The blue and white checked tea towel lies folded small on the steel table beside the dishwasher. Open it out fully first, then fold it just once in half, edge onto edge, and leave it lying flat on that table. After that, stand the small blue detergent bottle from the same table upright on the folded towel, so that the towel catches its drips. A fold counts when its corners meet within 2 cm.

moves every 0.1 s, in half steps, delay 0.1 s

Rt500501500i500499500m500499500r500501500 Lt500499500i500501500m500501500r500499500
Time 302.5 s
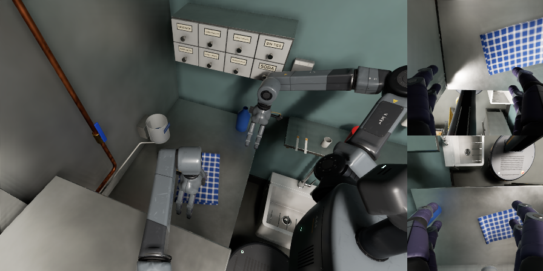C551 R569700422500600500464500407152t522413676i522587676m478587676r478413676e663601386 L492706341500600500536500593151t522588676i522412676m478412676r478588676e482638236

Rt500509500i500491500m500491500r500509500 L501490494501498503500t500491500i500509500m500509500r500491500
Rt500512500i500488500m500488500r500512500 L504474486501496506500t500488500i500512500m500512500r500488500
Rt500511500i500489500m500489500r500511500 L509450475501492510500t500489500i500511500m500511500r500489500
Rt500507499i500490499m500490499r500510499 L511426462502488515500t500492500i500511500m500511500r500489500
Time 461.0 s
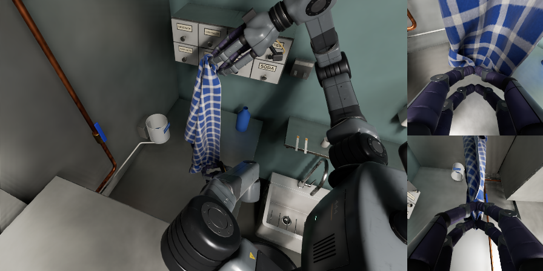C551 R513582387431571516478500403000t522495677i522508678m478509676r478490677e622608419 L510714372451561562578500562000t522508677i522489678m478493676r478507676e500595273

hold
L497500501m500534479
L496500502
L495498504
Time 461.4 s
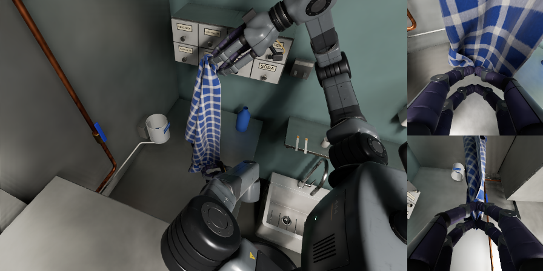C551 R513582387431571516478500403000t522495677i522508678m478509676r478490677e622608419 L510714372451561562578500562000t522507677i522489677m478494676r478506676e500595273

L496498502
L496500502
L496500502
L496500502
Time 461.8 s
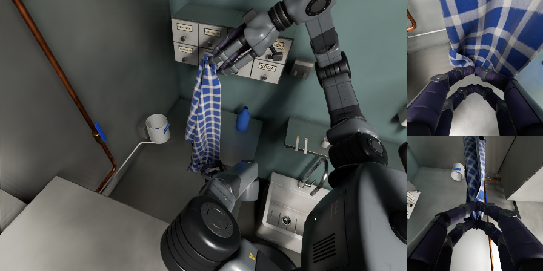C551 R513582387431571516478500403000t522495677i522508678m478509676r478490677e622608419 L509714373451561562578500563000t522507677i522489677m478494676r478506676e500595273

L494498501
L494498501
L496500502
L497500501
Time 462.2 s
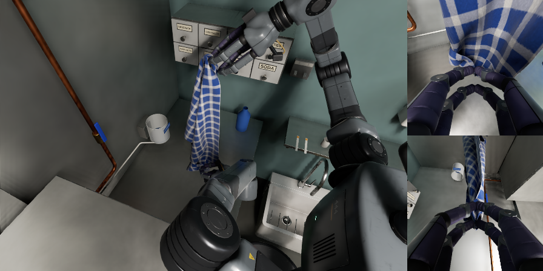C551 R513582387431571516478500403000t522495677i522508678m478509676r478490677e622608419 L508714373451561562578500562000t522507677i522489677m478494676r478506676e500595273

hold
hold
L500500500
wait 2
L503506495
L507512488
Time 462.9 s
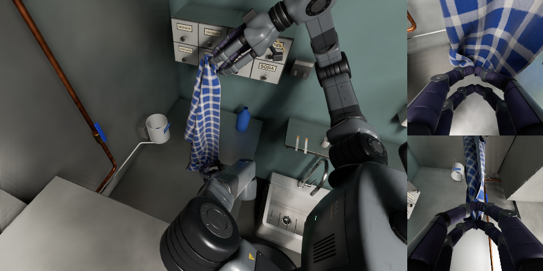C551 R513582387431571516478500403000t522495677i522508678m478509676r478490677e622608419 L507714374451561562578500562000t522507677i522489677m478494676r478506676e500595273

L512522481
L516532474
L518534471
L518532471500498500500
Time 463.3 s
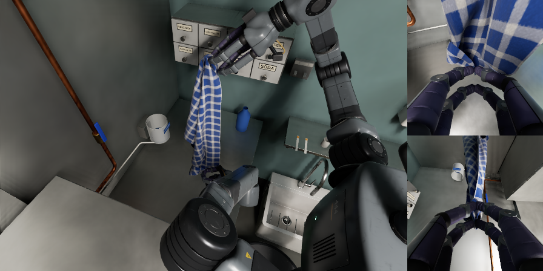C551 R513582387431571516478500403000t522495677i522508678m478509676r478490677e622608419 L511721368451561562578500562000t522507677i522489678m478494676r478506676e499600274

L519526465498496499500
L520516456498494499500e501506503
L523502448498488499500e502498501
L525490440498484499500e499496497
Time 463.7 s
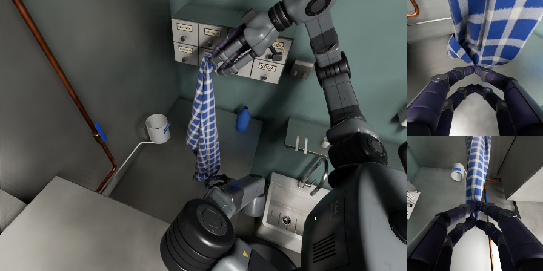C551 R512582387431571516478500403000t522495677i522508678m478509676r478490677e622608419 L515725360449562559576500565000t522507677i522489678m478494676r478506676e499602274

L526484439498482499500e498496496
L525484436498480499500
L524486438498482499500
L524486442498484499500
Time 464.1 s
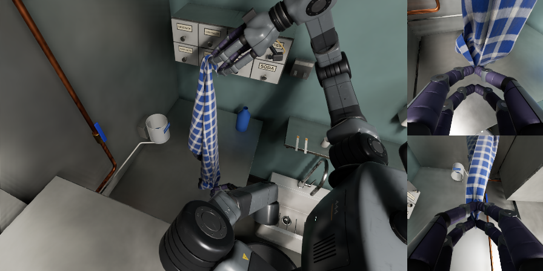C551 R513582387431571516478500403000t522495677i522508678m478509676r478490677e622608419 L521721345441563551565500576000t522507677i522489678m478494676r478506676e498601273

L518490455498486499500
L513494471498490499500
L507496485
hold
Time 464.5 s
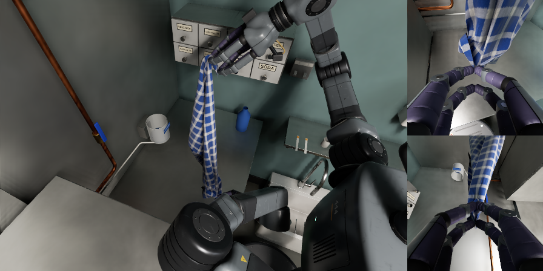C551 R513582387431571516478500403000t522495677i522508678m478509676r478490677e622608419 L524719338439564546560500580000t522507677i522489678m478494676r478506676e498601272

hold
hold
hold
hold
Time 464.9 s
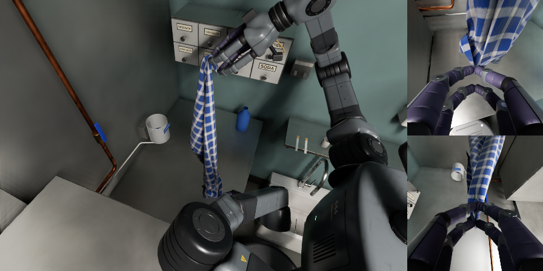C551 R513582387431571516478500403000t522495677i522508678m478509676r478490677e622608419 L524719337438564546559500580000t522507677i522489678m478494676r478506676e498601272

hold
hold
hold
hold
